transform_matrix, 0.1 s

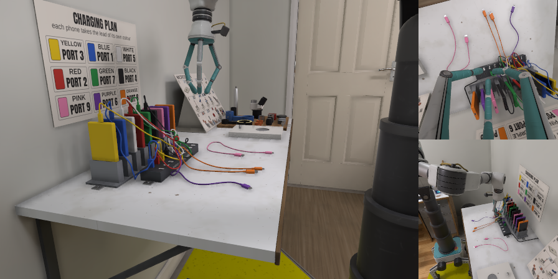R 506 -256 223, 1 13 -99, 70 70 10, 25, tips 0 -22 199, 15 9 200, -15 9 199. Base. Camera 214 562 286, 30 -92 -25, -95 -30 -2
matrix: -0.709 0.705 0.013 0.506 0.700 0.702 0.131 -0.256 0.083 0.103 -0.991 0.223; gripper: 0.025; thumb: 0.000 -0.022 0.199; index: 0.015 0.009 0.200; middle: -0.015 0.009 0.199
base: 0.000 0.000 0.000

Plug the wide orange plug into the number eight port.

matrix: -0.554 0.832 0.022 0.481 0.830 0.550 0.094 -0.257 0.067 0.070 -0.995 0.198; middle: -0.015 0.009 0.200
